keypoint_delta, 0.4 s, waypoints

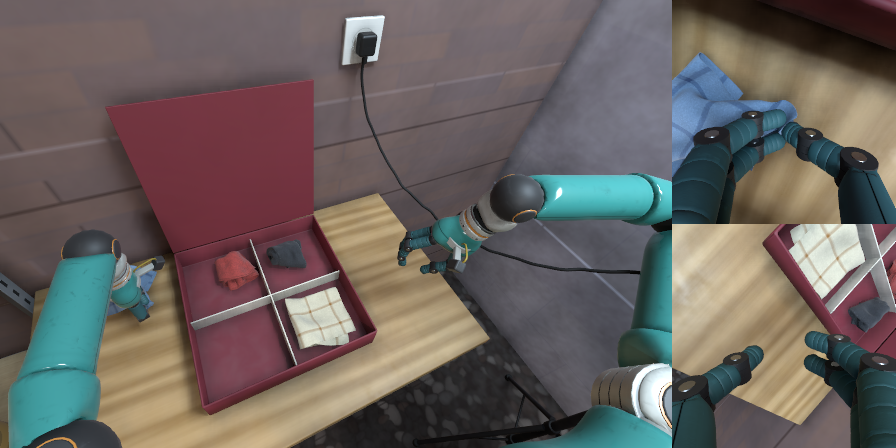R 208 540 377, -39 91 10, -88 -41 23, 36, tips 0 -27 146, 12 26 147, -12 25 147. L -365 678 325, -9 99 10, 64 14 -75, 0, tips 0 7 143, 12 -6 145, -12 -6 145. Base. Camera 1447, 6 75 65, 100 -8 0

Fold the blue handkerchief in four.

R500500500504501499496498501t500499500i500500500m500499500 L510451485492499510488495517t500495498i500505498m500504498 B500500500
